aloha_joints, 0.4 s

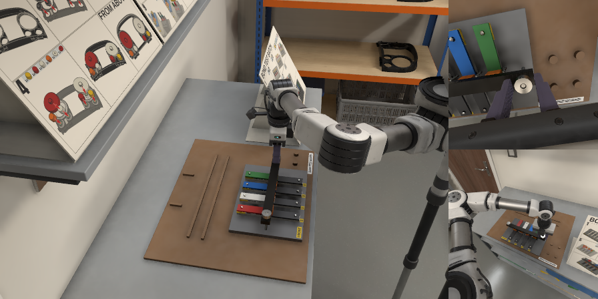R joints -52 104 94 123 80 80 -73, 641 -68 85, 0 0 -100, 6 -100 0, 33. Torso joints 654. Base. Camera 573 1006 915, 17 -78 -60, -98 -20 -2
[-0.900, 1.813, 1.635, 2.139, 1.400, 1.392, -1.273, 0.30, 0.654, 0.000, 0.000, 0.000]

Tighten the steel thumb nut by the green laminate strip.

[-0.890, 1.879, 1.674, 2.137, 1.356, 1.325, -2.244, 0.30, 0.654, 0.000, 0.000, 0.000]
